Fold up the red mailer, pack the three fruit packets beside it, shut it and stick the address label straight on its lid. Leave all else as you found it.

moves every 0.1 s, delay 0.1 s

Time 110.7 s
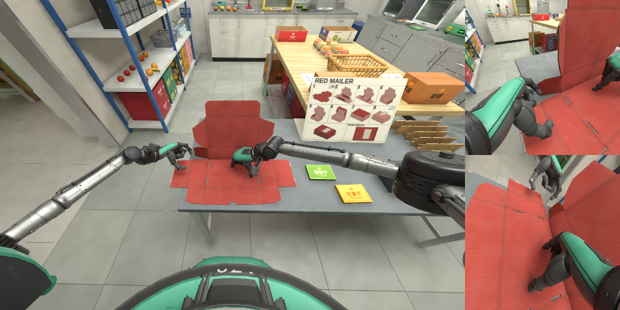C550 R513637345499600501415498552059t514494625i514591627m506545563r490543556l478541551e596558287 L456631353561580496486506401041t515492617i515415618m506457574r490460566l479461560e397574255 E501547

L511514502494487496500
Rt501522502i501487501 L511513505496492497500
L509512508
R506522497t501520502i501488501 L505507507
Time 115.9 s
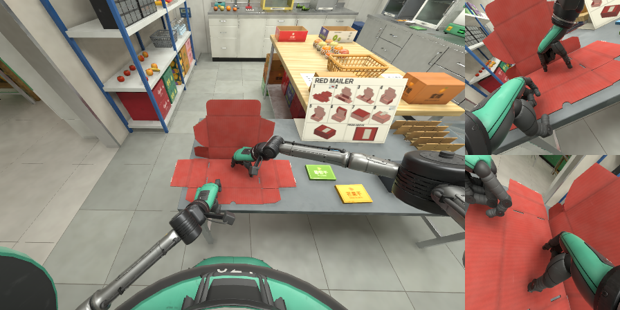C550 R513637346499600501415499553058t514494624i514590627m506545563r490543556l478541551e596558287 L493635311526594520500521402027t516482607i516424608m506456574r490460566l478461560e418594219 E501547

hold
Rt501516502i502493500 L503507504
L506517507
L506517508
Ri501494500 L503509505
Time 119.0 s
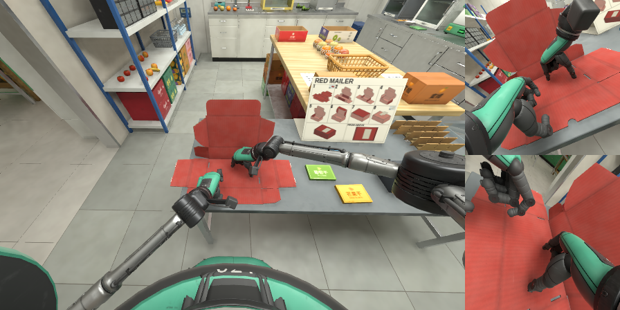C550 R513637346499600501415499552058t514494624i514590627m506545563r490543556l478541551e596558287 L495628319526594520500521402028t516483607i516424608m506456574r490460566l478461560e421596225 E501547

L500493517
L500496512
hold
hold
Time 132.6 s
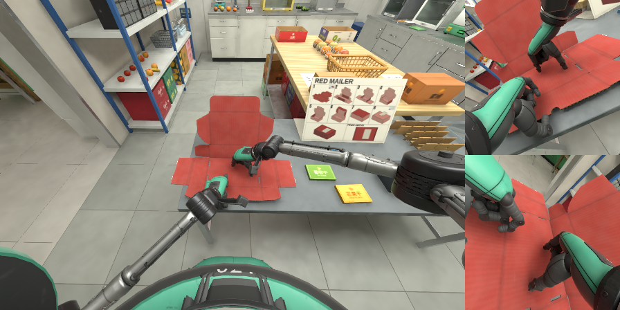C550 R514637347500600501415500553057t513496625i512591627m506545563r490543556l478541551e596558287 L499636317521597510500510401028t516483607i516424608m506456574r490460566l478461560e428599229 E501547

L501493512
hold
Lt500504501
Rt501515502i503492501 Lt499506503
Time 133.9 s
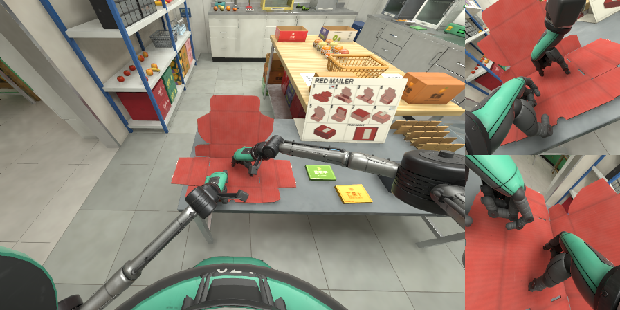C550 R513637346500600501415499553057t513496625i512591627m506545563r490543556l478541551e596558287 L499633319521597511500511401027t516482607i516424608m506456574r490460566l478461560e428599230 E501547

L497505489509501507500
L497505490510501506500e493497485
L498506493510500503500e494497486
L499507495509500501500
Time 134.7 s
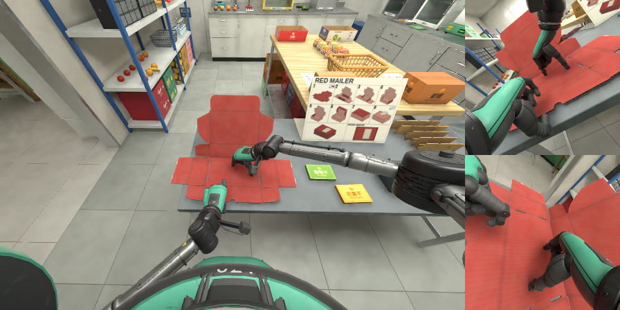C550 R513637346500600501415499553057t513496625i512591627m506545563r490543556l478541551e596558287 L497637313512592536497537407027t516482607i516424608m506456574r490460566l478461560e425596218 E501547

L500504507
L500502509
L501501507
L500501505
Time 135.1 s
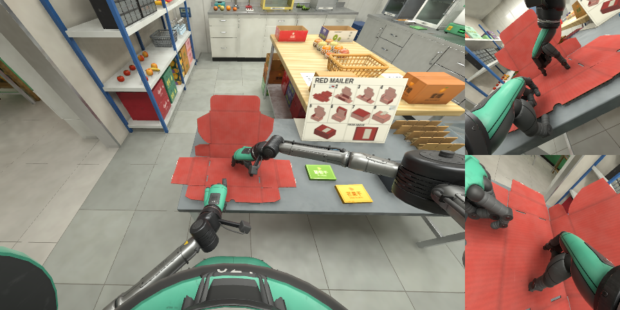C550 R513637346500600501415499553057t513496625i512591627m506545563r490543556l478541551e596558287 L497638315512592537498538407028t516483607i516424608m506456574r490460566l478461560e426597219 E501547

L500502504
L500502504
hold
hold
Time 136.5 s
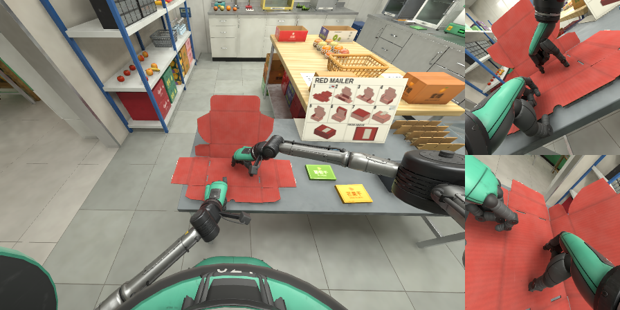C550 R513637346500600501415499553057t513496625i512591627m506545563r490543556l478541551e596558287 L497639316512595528498528404028t516483607i516424608m506456574r490460566l478461560e427598223 E501547

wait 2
L500498504501500500500
L500496504503500500500
L500493504506500500500
L500491504508500500500
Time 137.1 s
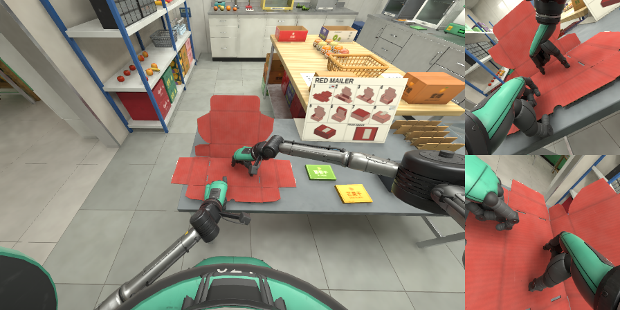C550 R513637346500600501415499553057t513496625i512591627m506545563r490543556l478541551e596558287 L497638317512595530497530405028t516483607i516424608m506456574r490460566l478461560e427598223 E501547

L500490504509500500500
L501490505508500500500t499499499
L500489506505500500500e498499501
L500489508503500499500e498500504
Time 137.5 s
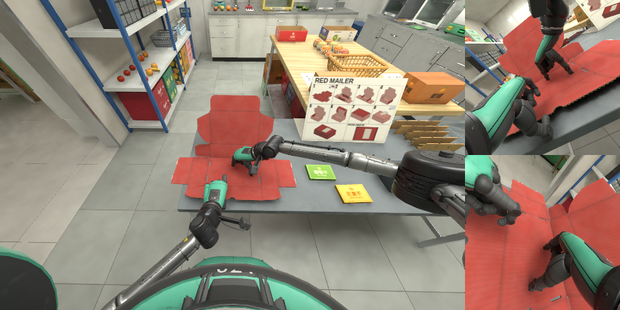C550 R513637346500600501415499553057t513496625i512591627m506545563r490543556l478541551e596558287 L497634317512591541497541409029t516484607i516424608m506456574r490460566l478461560e426597219 E501547

L500489510t500498499e499501505
L500489511e501501507
L500489513e502501509
L500491513499499500500e502502510
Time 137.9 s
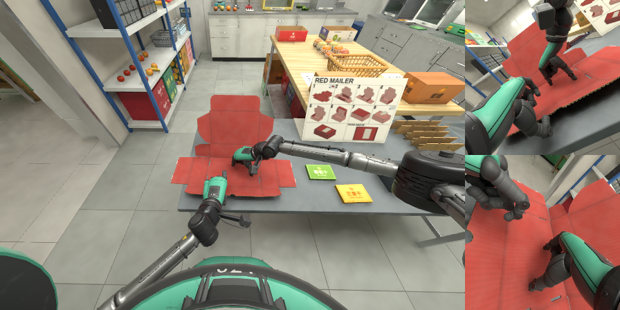C550 R513637346500600501415499553057t513496625i512591627m506545563r490543556l478541551e596558287 L497630319513590543497543410029t516484607i516424608m506456574r490460566l478461560e426597221 E501547

L500495510t499497498e502502508
L500498507499500500500e501501504
hold
L500500505
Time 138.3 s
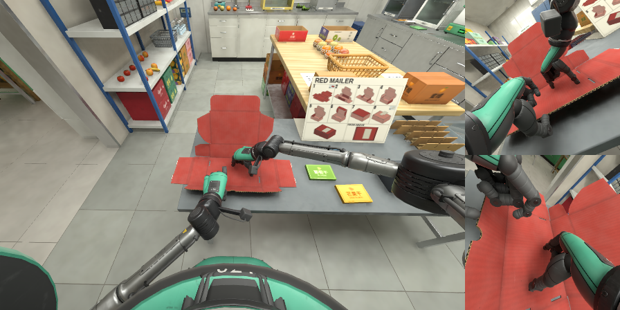C550 R513637346500600501415499553057t513496625i512591627m506545563r490543556l478541551e596558287 L497627322512590542498542409027t516482606i516424608m506456574r490460566l478461560e426598224 E501547

hold
L500501505t500499499
L499503510497501499500
L497504515494501497500
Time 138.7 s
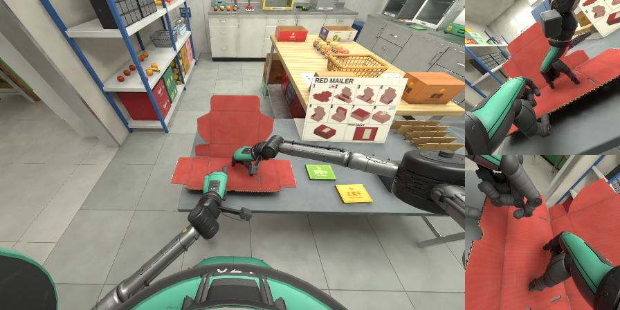C550 R513637346500600501415499553057t513496625i512591627m506545563r490543556l478541551e596558287 L497627322512590542498542409027t516482606i516424608m506456574r490460566l478461560e426598224 E501547

L495504521491502495500
L493503525489502494500t499500500
L492500524489502494500t499501500
L490499522490502494500
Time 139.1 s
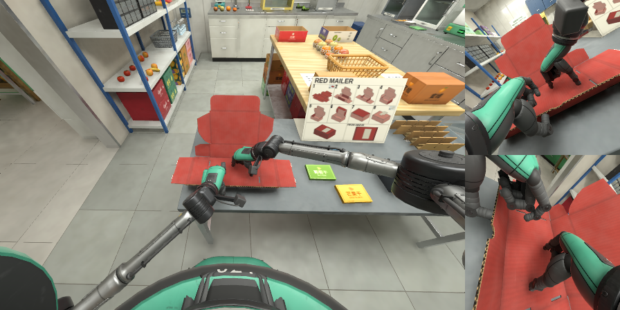C550 R513637346500600501415499553056t513496625i512590627m506545563r490543556l478541551e596558287 L497628326518593532497533406026t517481606i516424608m506456574r490460566l478461560e424597231 E501547

L489499523493501495500
L490500524496501497500
L492501523t498499499
L493503521
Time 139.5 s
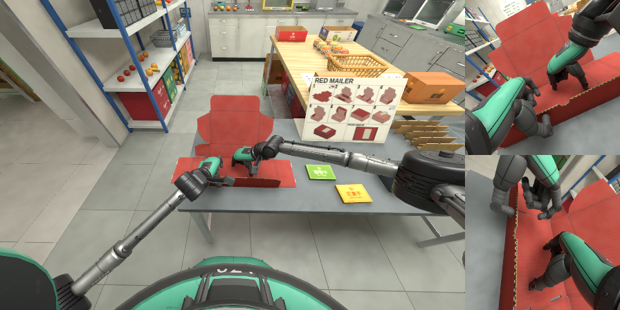C550 R513637346500600501415499553056t513496625i512590627m506545563r490543556l478541551e596558287 L493627335527594520497521402029t517484607i516424608m506456574r490460566l478461560e421596239 E501547

L495505519
L496506517t497498499
L497505512
L498502507
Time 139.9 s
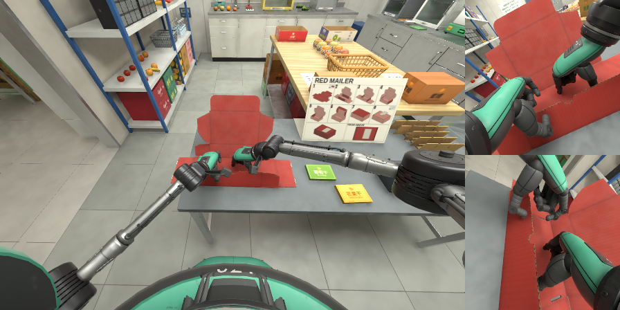C550 R513637346500600501415499553056t513496625i512590627m506545563r490543556l478541551e596558287 L491628341527594519497521402028t517483607i516424608m506456574r490460566l478461560e422595244 E501547

hold
hold
hold
L499504506
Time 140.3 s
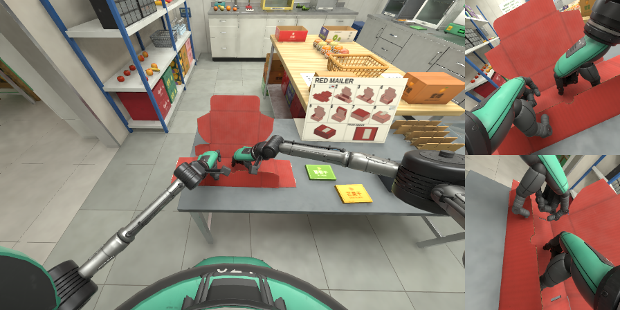C550 R513637346500600501415499553056t513496625i512590627m506545563r490543556l478541551e596558287 L491629342527594519497521402027t515482606i516424608m506456574r490460566l478461560e422595244 E501547

L498506509
L498506510t500499500
L498507510t500499500
hold
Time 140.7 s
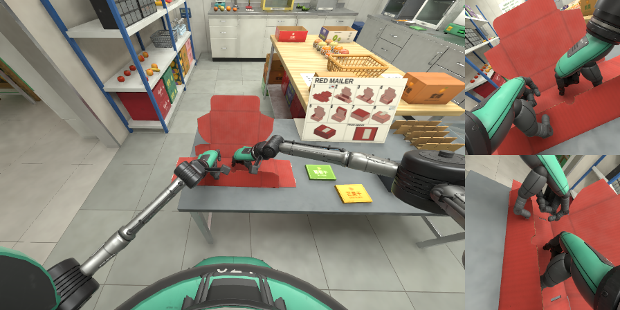C550 R514637347500600501415499553056t513496625i512590627m506545563r490543556l478541551e596558287 L491629343527594519497521402029t517484607i516424608m506456574r490460566l478461560e422595245 E501547

Rt502516502i503491501 Lt498498499
R503523493 L499504503
Rt502517502i503490501 L499501498t498497499
L499498492
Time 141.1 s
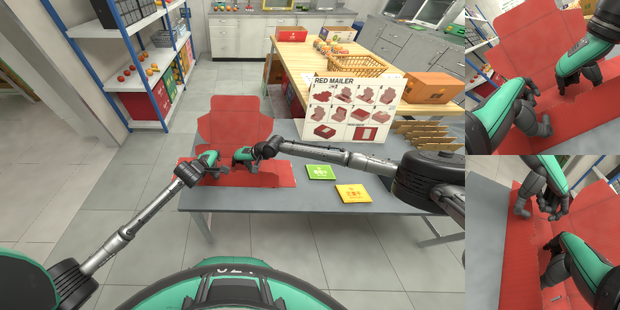C550 R513637346499600500415499553056t513496625i512590627m506545563r490543556l478541551e596558287 L490629343527594519497521402028t517483607i516424608m506456574r490460566l478461560e422595245 E501547

L499496487t498498499e492498490
L499497486
L499499486t498500500
L499501488t499501500
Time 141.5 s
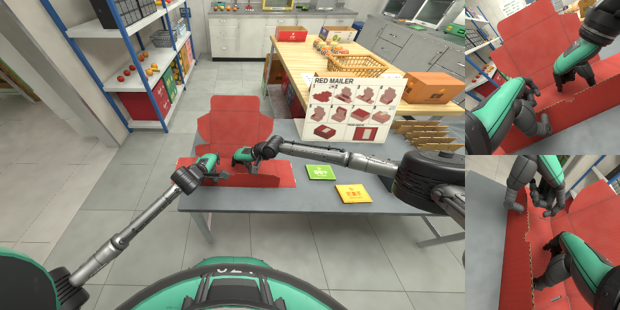C550 R513637346500600501415499553056t513496625i512590627m506545563r490543556l478541551e596558287 L490627337527594520497521402026t515481606i516424608m506456574r490460566l478461560e420595241 E501547

L499502490
L500503492t500501500
L500503494
L500503496t501501500
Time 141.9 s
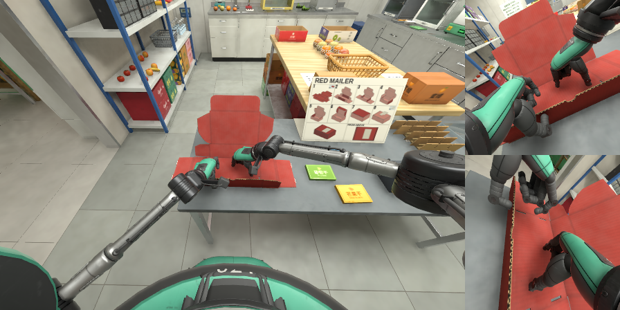C550 R513637346500600501415499553056t513496625i512590627m506545563r490543556l478541551e596558287 L490627331527594520497521402027t515482606i516424608m506456574r490460566l478461560e418595237 E501547

L500504496
L500504497
L500504497t501501500
L500504497
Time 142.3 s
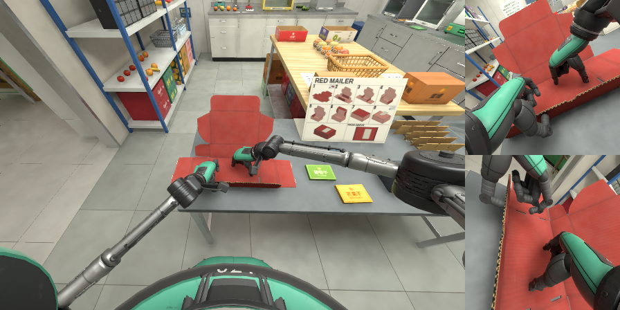C550 R513637346500600501415499553056t513496625i512590627m506545563r490543556l478541551e596558287 L490628329527594520497521402027t516482606i516424608m506456574r490460566l478461560e417594234 E501547

L500504497
L500504497
L500504497
L500505497
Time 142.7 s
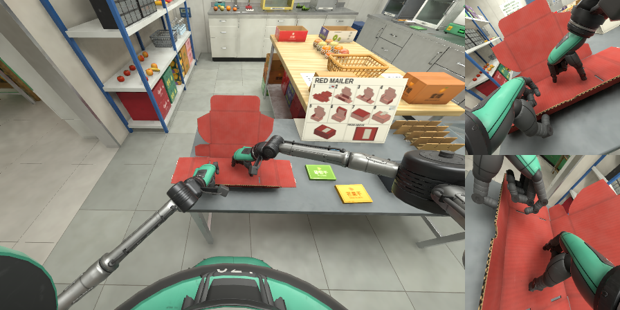C550 R513637346500600501415499553056t513496625i512590627m506545563r490543556l478541551e596558287 L490630327527594520497521402028t516483607i516424608m506456574r490460566l478461560e417594232 E501547

L500505497
L500504499
hold
hold
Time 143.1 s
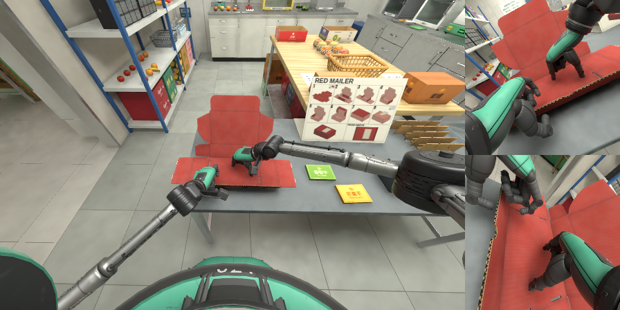C550 R513637346500600501415499553056t513496625i512590627m506545563r490543556l478541551e596558287 L490631325527594520497521402028t516483607i516424608m506456574r490460566l478461560e417594230 E501547

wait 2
R508507494 L501483500498503502500t499502501i499497501
R513493494498500500500 L501468498496507504500t499508509i499492509
R520487497497506502500 L501470503496510505500t499511514i499487517
R526484500496512504500t501502500i501501499 L500480510497512504500t501516515i500487515
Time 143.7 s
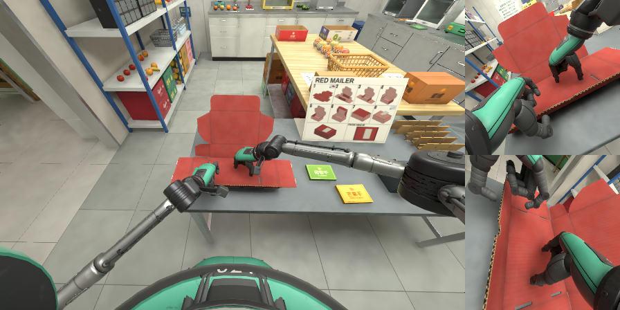C550 R516636344500600500415500553038t514510627i515580629m506545563r490543556l478541551e599557284 L490624324525595516492519402032t516486609i515420611m506456574r490460566l478461560e415593233 E501547

R529486499495514505500t500482497i500523496m500499508r500498507l501498506 L500485513498513504500t499515510i500488508
R499500499500499500500 L500500499500499500500t500511504i500492502
R486506500t500485498r500498506 Li500495500
Rm500500505r500500502 Lt500502499
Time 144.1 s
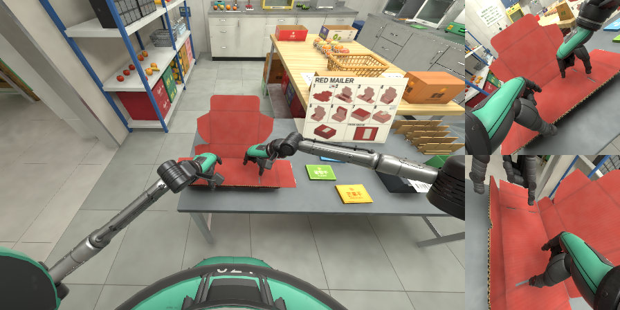C550 R523631344496600496422499562052t515500625i515591628m506543569r490541561l479539555e605555280 L489619326522597511481515403060t515504625i515402626m506456574r490460566l478461560e412591240 E501547

Rr500500502l500500502
Ri500504499r500500502
Rl500500502
R509496500499505502500r500499502 L500496504499505501500
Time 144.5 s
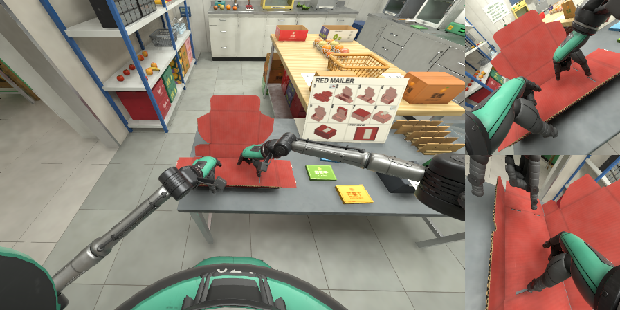C550 R521632344497600497420500559061t515494625i515596627m506543574r490541564l479539558e604555282 L490620325523597512484516403063t515506624i515400626m506456574r490460566l478461560e413591238 E501547

R522491501497512504500 L499491511499511503500
R532488501495517505500 L499487515498514505500
R533487501494518506500 L500486515498514505500
R532487501494517506500 L500486514498514505500
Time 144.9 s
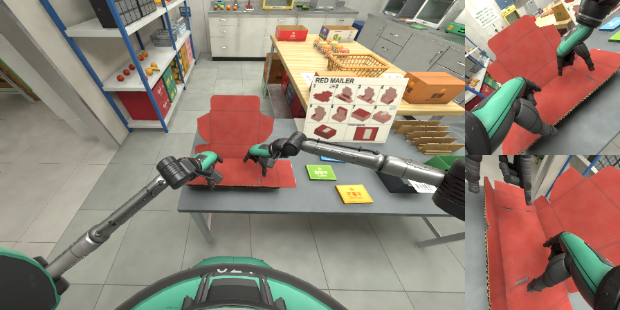C550 R529629344492599494429499571061t515494625i515598626m506543574r490540566l478539559e610554277 L490617329520598508471514405063t515506624i515400626m506456574r490460566l478461560e411589246 E501547

R530487501495515505500 L500487513498513504500
R528492503496515506500 L501495513499514504500
R525498505496516507500e511494488 L504507513500517504500
R523502507496516508500 L507514513500518505500
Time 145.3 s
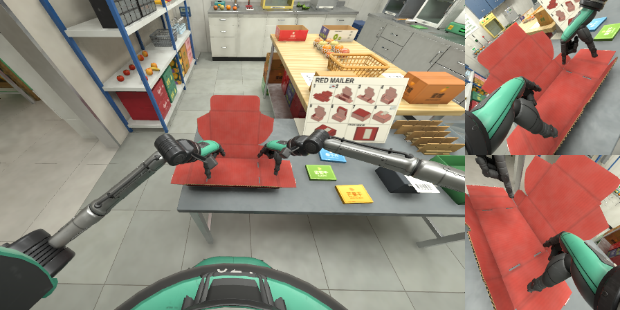C550 R541624345481598490448499586062t515494625i515598626m506543574r490540566l478539559e617551269 L489612335514599502451509413063t515506624i515400626m506456574r490460566l478461560e410584256 E501547

R523501508497516508500 L507516513501518505500
R524502507497516508500 L508515512501518505500
R524502506498516509500 L508515511501518505500
R523502506498517509500 L507515512501519504500
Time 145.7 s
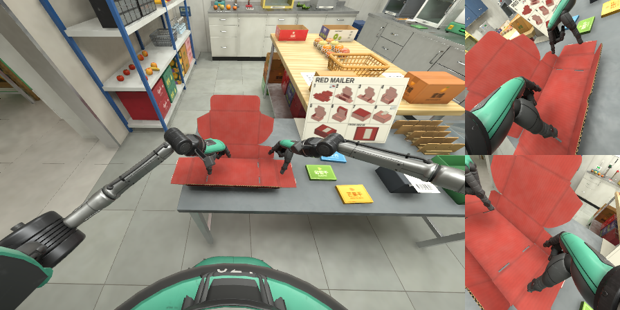C550 R551624348467594491470499596062t515494625i515598626m506543574r490540566l478539559e621550265 L492619340507600499429504430063t515506624i515400626m506456574r490460566l478461560e413582264 E501547

R522502506497516508500 L507516513501518504500
R515506511498513506500 L505515510501513503500
R505512518499508504500 L502515504
R498516522500505503500 L500514502
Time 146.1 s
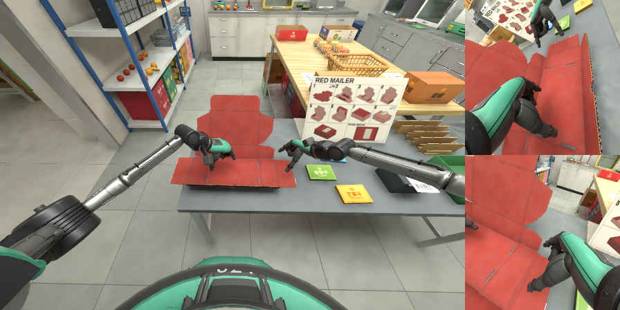C550 R559625350456590496491500600062t515494625i515598626m506543574r490540566l478539559e622550261 L495625345501600499415500448063t515506624i515400626m506456574r490460566l478461560e418580272 E501547

R497516523500505502500 L500515501
R497516523500505502500 L501515501
R497517522501505502500 L501515501
R498512516 L501515501
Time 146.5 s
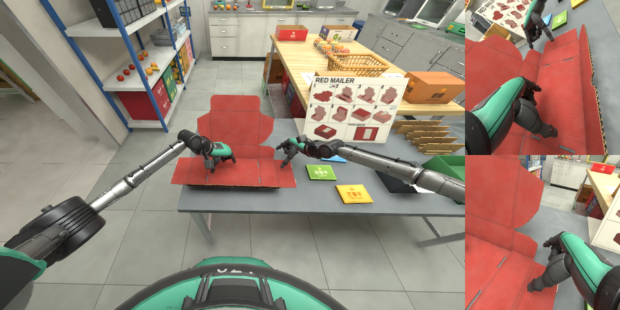C550 R558632361451587500500501600062t515494625i515598626m506543574r490540566l478539559e616556268 L495632346500600500413500450063t515506624i515400626m506456574r490460566l478461560e420582271 E501547

R499505507 L500515500
R500500501500501500500 L499510499
L500504499
R500500500
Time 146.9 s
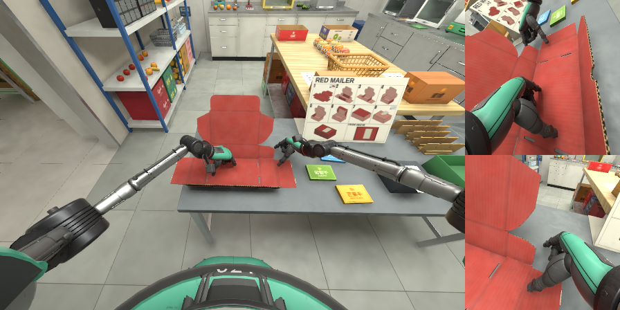C550 R557635365450587502503500600062t515494625i515598626m506543574r490540566l478539559e613558270 L495637346501600500413500450064t515507624i515400626m506456574r490460566l478461560e421583271 E501547

hold
Lt501499501
hold
L499504499t501498501i501500499
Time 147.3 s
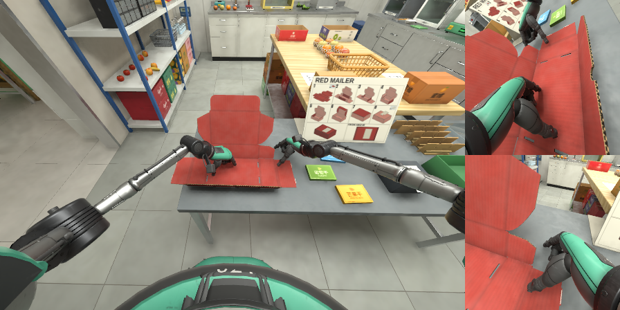C550 R557635365450587502504500600062t515494625i515598626m506543574r490540566l478539559e613559271 L495637346500600500414500450064t515507624i515400626m506456574r490460566l478461560e421583271 E501547

L499507499t501496501i501500500
L499510499t501489502i501507502m500500498r500500498l501500498
L498512499t501480503i501515503m500500497r500500497
L498514499t501475503i501519503m500500497l501500497
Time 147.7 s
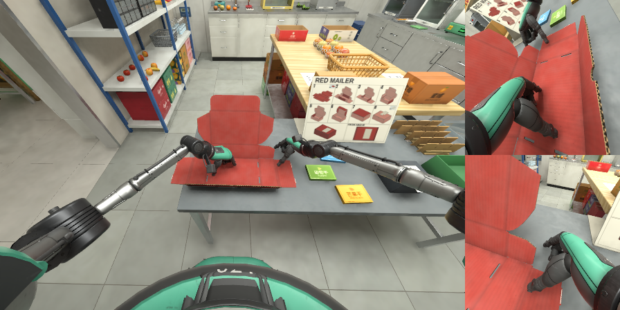C550 R557635365450587502504500600062t515494625i515598626m506543574r490540566l478539559e613559271 L496637347501600500414501450063t515508624i515402626m506456574r490460566l479461559e422583271 E501547

L498515498m500500497r500500497
Lm500500497r500500497l501500497
Li501517502m500500497r500500497
hold
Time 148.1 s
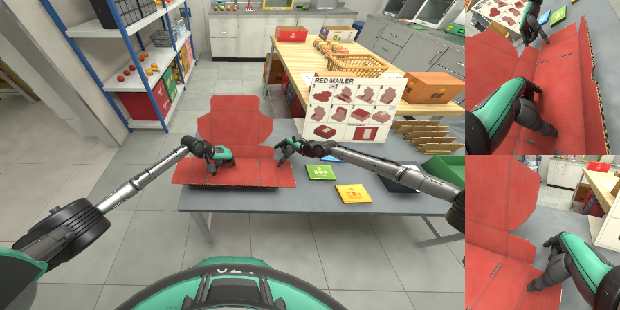C550 R557635366450587502504500600062t515494625i515598626m506543574r490540566l478539559e613559271 L496637347501600501414501450061t515507624i515405627m506456570r490460562l479461556e422583272 E501547

Rt500503500i500501499 L497516498m500500497r500500497l500500498
R498501502t500509500i500495499 L497518498
R497501503t500510498i500493499 L497519498
R496501503t500510493 L497520498m500500497r500499498l500499498
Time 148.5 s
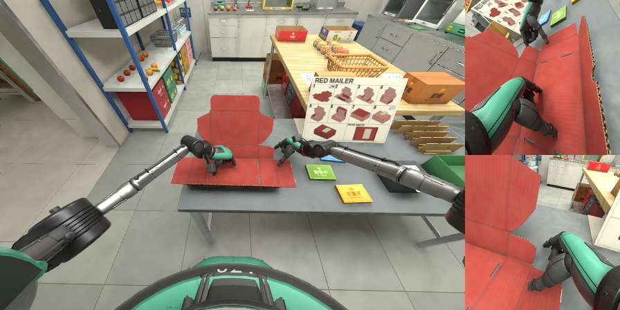C550 R557635366450587502504500600057t515498625i515596627m506543574r490540566l478539559e612559272 L496637348501600501414501450060t515506625i515405627m506456566r490460559l479461553e422583272 E501547

R494500504t500511486i500493490e499497504
R489500503t501511484i501489483
R485501502t500505491i501489484 Lm500499499r499499499l500499499
R483501502t500503494i500497492
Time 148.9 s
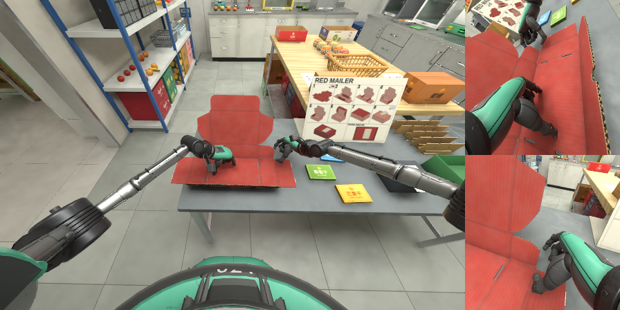C550 R554635366450587502504500600035t516513612i516582617m506543574r490540566l478539559e612558273 L496637348501600501414501450060t515506625i515406627m506456563r490459557l479460552e422583272 E501547

R484499498t499500500i499501501
R489495488t500506498i500496500m500500499r500500498l500500499 Lr500498499l500499500
R494492478t500499500i500500499m500500501r500501500l501500500
R491493475t501505499i501495498m500500499r500500499l500500499
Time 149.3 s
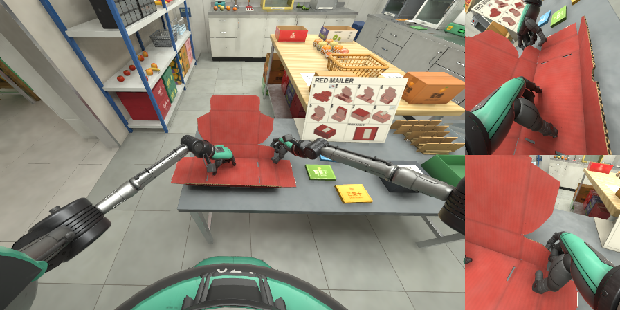C550 R548633363450587502504500600030t516516608i515578610m506543574r490540566l478539559e612559272 L496637348501600501414501450061t515506625i515406627m506455563r490458556l478459551e422583272 E501547

R487495477t500498500i500501499m500500501r500500501l500500501
R482497481i500500499
R479499485i500501499
R477501489
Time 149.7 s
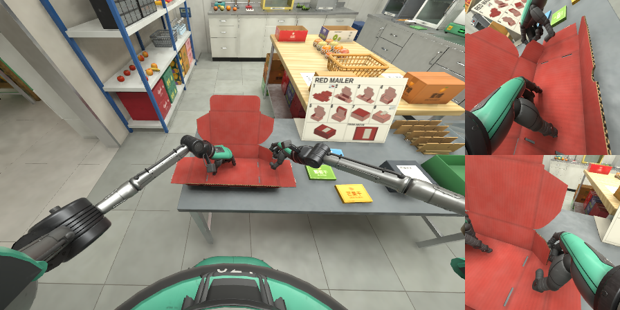C550 R543630353450587502504500600028t516517607i516577608m506543574r490540566l478539559e616560266 L496637348501600501414501450061t515506625i515406627m506455563r490457556l478458551e422583272 E501547

R476502492
R474504497
R474506502
R475508508e484509512
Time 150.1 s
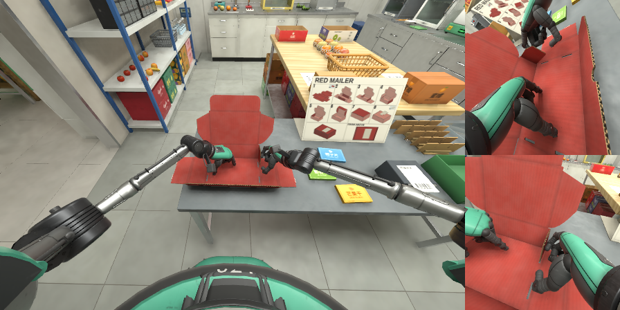C550 R533630349450587502504500600029t516516607i516578607m506543575r490540566l478539560e613564266 L496637348501600501414501450061t515506625i515406627m506455563r490457556l478458551e422583272 E501547

R478508512
R482509515
R487510514
R493506509
